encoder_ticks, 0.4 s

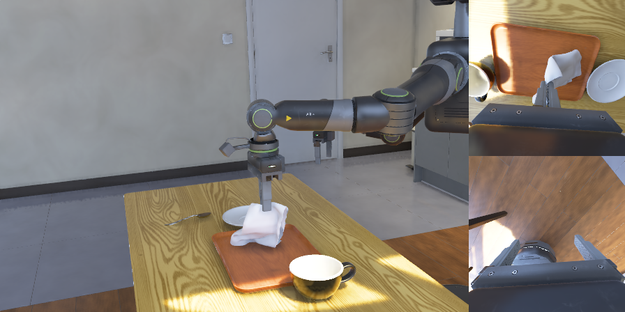R joints 38 5 75 7 -112 9, 597 -201 735, 0 0 -100, 0 -100 0, 110. L joints 8 83 58 80 -93 16, 365 745 875, 0 0 -100, 72 -70 0, 2. Torso joints 615. Camera -158 1711 1271, 51 -82 -24, -86 -52 -6
2484,2102,2900,2131,774,2149,110,2141,2988,2705,2953,992,2228,2,615

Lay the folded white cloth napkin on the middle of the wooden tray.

2484,2102,2899,2131,775,2148,110,2112,2950,2587,2939,1062,2110,0,615
